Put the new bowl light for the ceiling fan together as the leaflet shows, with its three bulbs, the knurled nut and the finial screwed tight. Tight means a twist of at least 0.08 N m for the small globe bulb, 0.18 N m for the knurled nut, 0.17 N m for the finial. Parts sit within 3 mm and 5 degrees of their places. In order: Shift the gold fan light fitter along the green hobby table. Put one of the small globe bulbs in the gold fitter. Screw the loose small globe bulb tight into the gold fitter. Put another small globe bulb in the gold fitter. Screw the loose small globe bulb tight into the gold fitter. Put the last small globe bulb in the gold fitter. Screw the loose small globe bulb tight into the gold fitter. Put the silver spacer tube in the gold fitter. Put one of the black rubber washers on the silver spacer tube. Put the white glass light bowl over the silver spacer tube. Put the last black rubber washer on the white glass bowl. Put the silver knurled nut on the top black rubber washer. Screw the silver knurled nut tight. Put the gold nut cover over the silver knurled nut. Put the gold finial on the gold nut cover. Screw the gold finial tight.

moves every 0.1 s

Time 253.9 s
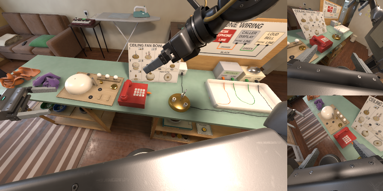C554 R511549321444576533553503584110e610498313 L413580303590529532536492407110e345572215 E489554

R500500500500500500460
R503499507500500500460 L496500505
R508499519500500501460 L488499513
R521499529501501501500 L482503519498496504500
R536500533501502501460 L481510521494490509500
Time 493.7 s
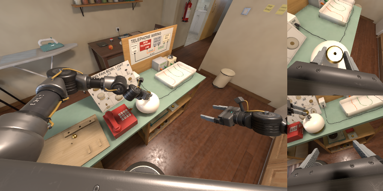C549 R596623326458564564584500555110e662556235 L511635374547566559578500437055e415570331 E505549

L503505504
L501505502
L500504500
L500504500
L500504499
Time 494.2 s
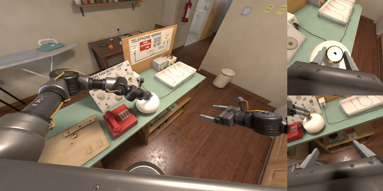C549 R596623326458564564584500555110e662556235 L512637375547566559578500437055e416572332 E505549

L500504500
hold
hold
hold
L500507500
L500514500
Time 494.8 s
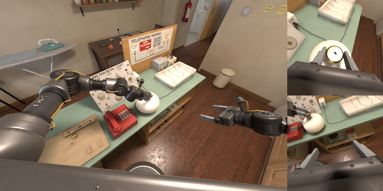C549 R596623326458564564584500555110e662556235 L512639375547565559578500438055e417573331 E505549

L500516500
L499510500
L499505500
hold
hold
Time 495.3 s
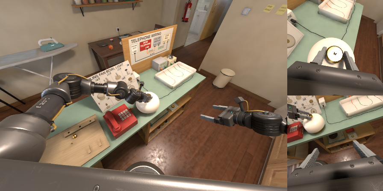C549 R596623326458564564584500555110e662556235 L512644375547565559578500437055e417576331 E505549

L500500500500500500515
L500500500500500500513
L500499500
hold
hold
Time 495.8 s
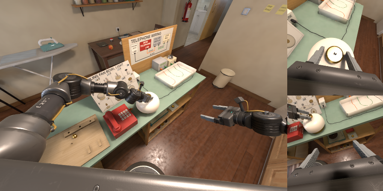C549 R596623326458564564584500555110e662556235 L512643375547565559578500438068e417576331 E505549

hold
L495490493500500500496
L487480486499499500500
L470480479495496498496e471482496
L455487474491493497500
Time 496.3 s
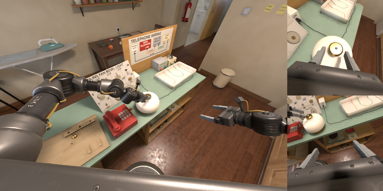C549 R596623326458564564584500555110e662556235 L504637369546567558580496440060e411572330 E505549

L445495471487490496496
L442499470485488496500
L440502470483485496496
L441503471482483496500e458485480
L441504471482482496496e461484477
